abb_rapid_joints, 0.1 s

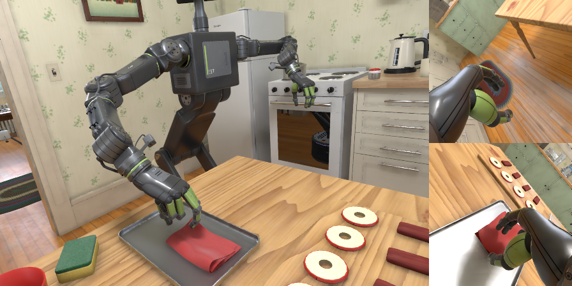R joints 25 71 -35 59 120 -48 -65, 467 -568 46, 10 5 -99, 91 40 11, 47, tips 15 16 124, 24 78 125, 6 78 125, -10 40 66, -22 39 60. L joints 87 75 -104 140 45 -58 61, 369 220 151, 0 1 -100, -95 30 0, 47, tips 15 -16 124, 24 -78 125, 6 -78 125, -10 -40 66, -21 -39 59. Torso joints 401. Camera 895 -858 383, -68 67 -31, 72 68 -10
T_ROB_R: MoveAbsJ [25.1,71.4,-35.1,58.6,120.3,-48.0,-65.1], vmax, fine, tool0;
T_ROB_R: g_MoveTo 47.4;
T_ROB_R: Set_thumb [14.8,15.6,124.4];
T_ROB_R: Set_index [24.1,78.2,125.4];
T_ROB_R: Set_middle [6.2,77.8,125.4];
T_ROB_R: Set_ring [-9.9,39.8,65.7];
T_ROB_R: Set_little [-21.7,38.6,59.9];
T_ROB_L: MoveAbsJ [87.4,75.4,-103.6,140.4,44.6,-58.5,60.6], vmax, fine, tool0;
T_ROB_L: g_MoveTo 47.1;
T_ROB_L: Set_thumb [15.1,-15.8,124.3];
T_ROB_L: Set_index [23.8,-77.7,125.4];
T_ROB_L: Set_middle [6.1,-77.9,125.2];
T_ROB_L: Set_ring [-9.9,-39.8,65.5];
T_ROB_L: Set_little [-21.5,-39.2,59.2];
Set_torso [400.6];

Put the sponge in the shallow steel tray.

T_ROB_R: MoveAbsJ [24.8,75.7,-35.5,64.0,118.8,-47.5,-59.1], vmax, fine, tool0;
T_ROB_R: g_MoveTo 47.7;
T_ROB_R: Set_thumb [15.0,15.6,124.4];
T_ROB_R: Set_index [24.4,78.0,125.8];
T_ROB_R: Set_ring [-9.9,39.7,65.6];
T_ROB_R: Set_little [-21.5,38.6,60.0];
T_ROB_L: g_MoveTo 47.5;
T_ROB_L: Set_thumb [15.3,-15.0,123.7];
T_ROB_L: Set_index [23.7,-77.6,125.5];
T_ROB_L: Set_middle [5.9,-78.2,125.1];
T_ROB_L: Set_ring [-9.9,-39.8,65.2];
T_ROB_L: Set_little [-20.9,-39.5,58.4];
